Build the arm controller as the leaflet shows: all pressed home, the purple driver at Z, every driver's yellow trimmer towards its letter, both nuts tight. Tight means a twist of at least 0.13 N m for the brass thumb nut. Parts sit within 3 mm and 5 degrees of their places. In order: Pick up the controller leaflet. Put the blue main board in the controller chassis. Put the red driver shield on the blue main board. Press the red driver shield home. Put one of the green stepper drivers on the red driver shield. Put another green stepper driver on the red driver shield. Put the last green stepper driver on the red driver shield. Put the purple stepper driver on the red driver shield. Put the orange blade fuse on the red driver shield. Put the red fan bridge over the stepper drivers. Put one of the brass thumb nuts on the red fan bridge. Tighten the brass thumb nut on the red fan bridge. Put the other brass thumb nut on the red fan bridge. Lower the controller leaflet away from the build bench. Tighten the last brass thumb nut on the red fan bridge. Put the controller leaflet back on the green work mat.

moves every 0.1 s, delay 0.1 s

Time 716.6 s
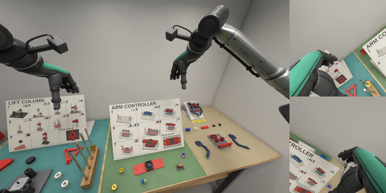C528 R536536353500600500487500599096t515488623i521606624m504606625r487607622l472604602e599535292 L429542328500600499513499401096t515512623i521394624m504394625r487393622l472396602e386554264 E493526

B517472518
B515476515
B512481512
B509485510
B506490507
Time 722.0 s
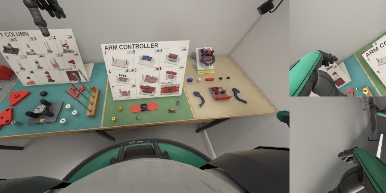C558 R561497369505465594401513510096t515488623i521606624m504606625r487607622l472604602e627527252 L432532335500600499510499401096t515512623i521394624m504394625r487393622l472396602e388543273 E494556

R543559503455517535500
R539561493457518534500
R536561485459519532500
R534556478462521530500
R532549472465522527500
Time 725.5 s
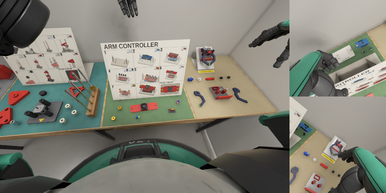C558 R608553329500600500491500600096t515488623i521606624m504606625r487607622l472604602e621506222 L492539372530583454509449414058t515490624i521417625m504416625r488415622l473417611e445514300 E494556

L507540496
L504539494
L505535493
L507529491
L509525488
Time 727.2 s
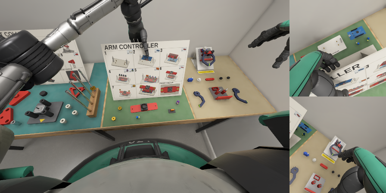C558 R608554330500600500491500600096t515488623i521606624m504606625r487607622l472604602e621506222 L502574361531584454509450414058t515490624i521417625m504416625r488416622l473417611e431538300 E494556

Li500505500m500505500r500505500l499497498
Lt500495500i500505500m500505500r500505500l499498498
L500500499i500505500m500505500r500505500
Lt500496500i500505500m500505500r500505500
Li500505500m500505500r500505500l500503500
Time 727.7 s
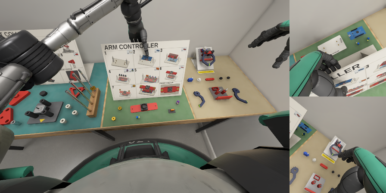C558 R608554330500600500491500600096t515488623i521606624m504606625r487607622l472604602e621506222 L502574361531584454509450414043t516483624i521425626m504424625r488424622l473415609e431538300 E494556

Lt499497500i500505500m500505500r500505500l500506500
Lt499497500i500505500m500505500r500505500l500506500
Lt500497500i500506500m500505500r500505500l500505500
Lt500497500i500506500m500505500r500505500l500505500
Lt500497500i500506500m500505500r500505500l500505500
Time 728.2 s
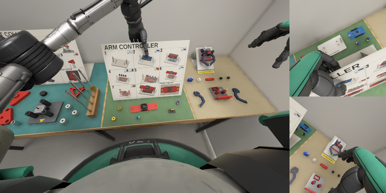C558 R608554330500600500491500600096t515488623i521606624m504606625r487607622l472604602e621506222 L502574361531584454509450414030t515478624i521433626m504432625r488432622l473423609e431538300 E494556

Lt500497500i500506500m500505500r500505500l500505500
Lt500496500i500506500m500505500r500505500l500505500
Lt500496500i500506500m500505500r500505500l500505500
Lt500496500i500506500m500505500r500505500l500505500
Lt500496500i500506500m500505500r500505500l500505500
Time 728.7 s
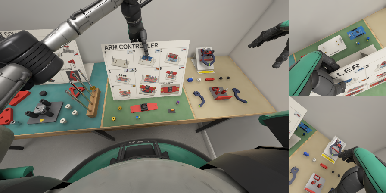C558 R608554330500600500491500600096t515488623i521606624m504606625r487607622l472604602e621506222 L502574361531584454509450414016t515473624i521443626m504440625r488440622l473431609e431538300 E494556

Lt500496500i500506499m500505500r500505500l500505500
Lt500496500m500505500r500505500l500505500
Lt500495500i500502500m500505500r500505500l500505500
Lt500497499i500501499m500500499r500507500l500508500
Lt501490497i500505498m500501499l500512500
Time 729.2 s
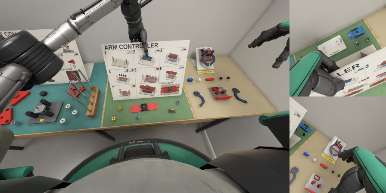C558 R608554330500600500491500600096t515488623i521606624m504606625r487607622l472604602e621506222 L502574360531584454509450414005t515468625i521449626m504448625r488448622l472439609e431538300 E494556

Lt502481493i499509496m500502498
Lt502477491i499510495m500504497
Lr501504498
Lt502479492i499512495m500504499r501506497l500501500
Lm500503500l500501500
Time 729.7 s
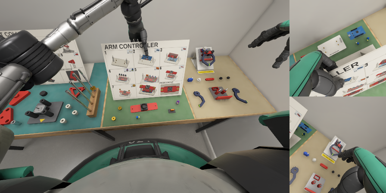C558 R608554330500600500491500600096t515488623i521606624m504606625r487607622l472604602e621506222 L502574360531584454509450414000t515464623i521452624m504450622r488451622l472450609e431538300 E494556

hold
Lt502477491r501504498
L501497497
L501494492
L501490487
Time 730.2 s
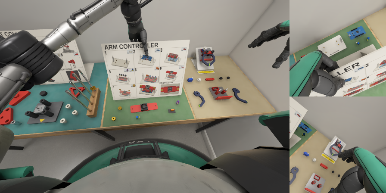C558 R608554330500600500491500600096t515488623i521606624m504606625r487607622l472604602e621506222 L502574359530584454509450414000t516465623i526453624m504451623r487452622l472451609e430538300 E494556

L501487483500501499500i494512494
L501483481
L501478480500500500500
L500465483501499500500
L499452488502499500500
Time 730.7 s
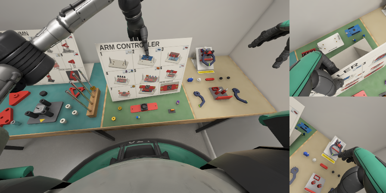C558 R608554330500600500491500600096t515488623i521606624m504606625r487607622l472604602e621506222 L502565350531584455509450414000t514464623i518451625m504451623r488453621l472451609e425536299 E494556

L497441493502499501500e502469501
L495436495503498501500e503464500
L495433496503498501500e507462499
Re500500500 L495433496503498501500e507457496
L493434496504498501500t504479492m501503498r500501499e506452492
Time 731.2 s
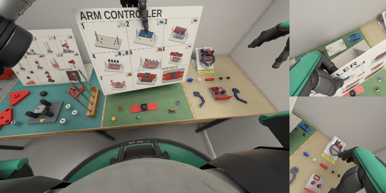C558 R608554330500600500491500600096t515488623i521606624m504606625r487607622l472604602e621506222 L500532347532587461512456411000t514464623i517451625m504451623r488453621l472451609e427517298 E494556

L488435497504498501500e502451486
L478442494504497500500e493456482
L466449490504496500500e482463478
L452462486504494501500e468473475
L443475483503492501500e458483472
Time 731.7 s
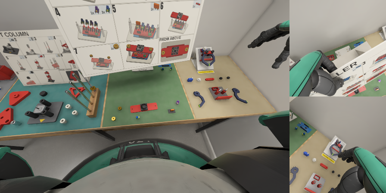C558 R608554330500600500491500600096t515488623i521606624m504606625r487607622l472604602e621506222 L488501344533590471519463409000t514464623i517451625m505451623r487453621l472451609e419495288 E494556

L438487481502492501500e453492469
L437494480502493501500e454498467
L438495481502494501500i502515493r500501500e458504468
L439495482502494502500e464509471
L440496482502493502500e468511471
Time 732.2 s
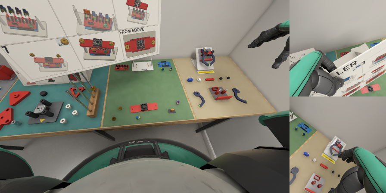C558 R608554330500600500491500600096t515488623i521606624m504606625r487607622l472604602e621506222 L455496334535592480532469411000t515464623i519451625m505451623r487453621l472451609e395496271 E494556

L440497482502493501500e470513470
L439497481502493501500
L438497480502494502500
L439499480502494502500
L439500480503494502500
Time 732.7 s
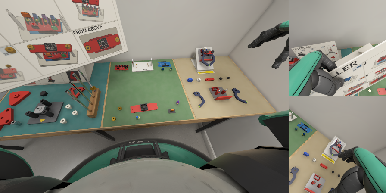C558 R608554330500600500491500600096t515488623i521606624m504606625r487607622l472604602e621506222 L421496324535593489544474414000t515464623i520451625m505451623r487452622l472451609e381504255 E494556

L439501480503494502500
L438502480502494503500e487515471
L438502481502495503500
L437502481502495502500
L438503480502494502500
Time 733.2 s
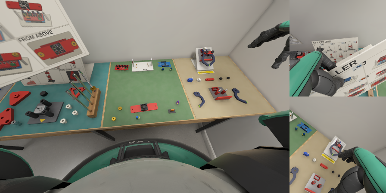C558 R608554330500600500491500600096t515488623i521606624m504606625r487607622l472604602e621506222 L387497313533595498554480418000t515464623i520451625m505451623r487452622l472451609e374513240 E494556

L439503479503494503500
L440502480503494503500
L440500482503494503500
L439500482503494503500
L441501483502495502500
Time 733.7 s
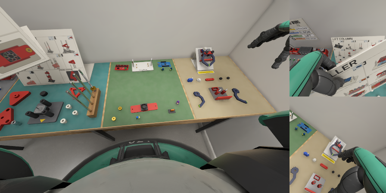C558 R608554330500600500491500600096t515488623i521606624m504606625r487607622l472604602e621506222 L354499303529596506563486424000t515464623i520451625m505451623r487452622l472451609e372517234 E494556

L454501487502496502500
L470499493501497502500
L486498497
hold
R501500500
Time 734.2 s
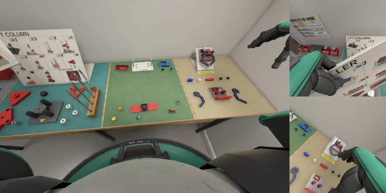C558 R608554330500600500491500600096t515488623i521606624m504606625r487607622l472604602e622506222 L335500298527596509567488427000t515464623i520451625m505451623r487452622l472451609e373516235 E494556

hold
hold
hold
hold
L501498501
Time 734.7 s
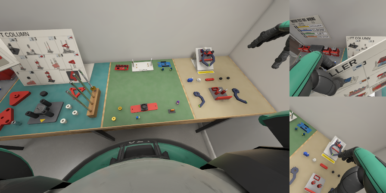C558 R608554330500600500491500600096t515488623i521606624m504606625r487607622l472604602e621506222 L335500298527596509567489427000t515464623i520451625m505451623r487452622l472451609e373516235 E494556

hold
hold
hold
hold
Ri501500500r500492501l500498501
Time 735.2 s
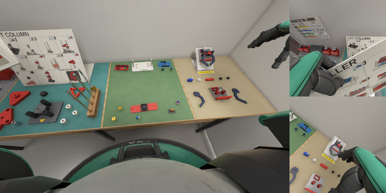C558 R608554330500600500491500600096t515488623i521606624m504606625r487607622l472604602e621506222 L335499298527596509567489427000t515464623i520451625m505451623r487452622l472451609e373515235 E494556

Ri502500500m501500500r500462496l502480507
Ri502500500m502500500r502438471l505449498
Rr502449450l507439471
Rr503476452l505461452
Rl502488464 Lt503481492i499516492
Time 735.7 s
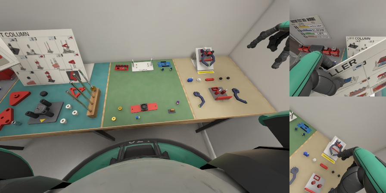C558 R608554330500600500491500600096t515488623i523606624m506606625r490541582l478542587e621506222 L335499298527596509567489427000t515464623i520451625m505451623r487452622l472451609e373515235 E494556

Rr500500492l500501484
Rr500500498
R494503506t500505501i500491501m500494500l500501497
R484508517t500511501i500486501m500489500
R473514529t500508501i501494500m500488500
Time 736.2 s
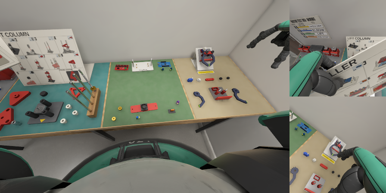C558 R606555332500600500491500600095t515491624i523599625m506602625r490540566l478539560e623507226 L335499298526596510567489427000t515464623i520452625m505451623r487452622l472451609e373515235 E494556

R466519540t500506500i501496500m500495500
R461522546t500503500i500499500m501500500
R461522546t500512501i499492501m500495500r500501499
R461522545501501500500t500502500i500499500m500499500r500501500
R460522545t500515500i500493500m500492499r500500498l501500499e480571563
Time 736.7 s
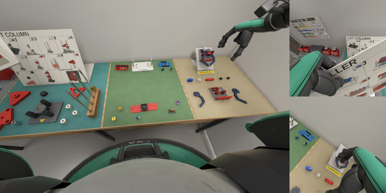C558 R587566354500600499491501600072t515504625i523590626m506592625r490540566l478539559e625534257 L335499298526596509567489427000t515464623i520452625m505451623r487452622l472451609e373515235 E494556

R458523546501501500500t500497500i500502500m501500500r500500501l501500500 L500498499501500500500e501500496
R457524546m500501500r500500501
R457527544r500500501
R458528543t500497499
R459528543
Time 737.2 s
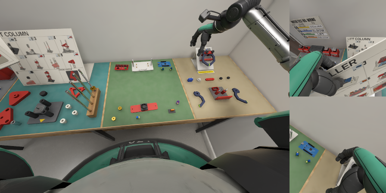C558 R564579378499600499492501600074t515503625i523591626m506592625r490540566l479539559e606555285 L335499298526596510567489427000t515464623i520452625m505451623r487452622l472451609e373515234 E494556

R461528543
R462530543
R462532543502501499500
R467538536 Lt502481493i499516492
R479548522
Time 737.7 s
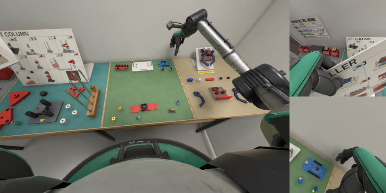C558 R543596401499600499493501600075t515502624i523591626m506592625r490540566l479539559e579559302 L335499298526596510567489427000t515464623i520452625m505451623r487452622l472451609e373515234 E494556

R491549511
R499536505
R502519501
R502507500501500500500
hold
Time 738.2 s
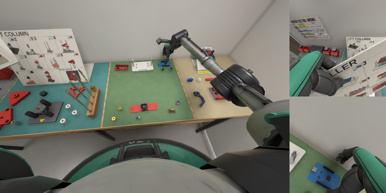C558 R539615405500600500493500600075t515502624i523591626m506592625r490540566l479539559e572563302 L335499298526596510567489427000t515464623i520452625m505451623r487452622l472451609e373515234 E494556

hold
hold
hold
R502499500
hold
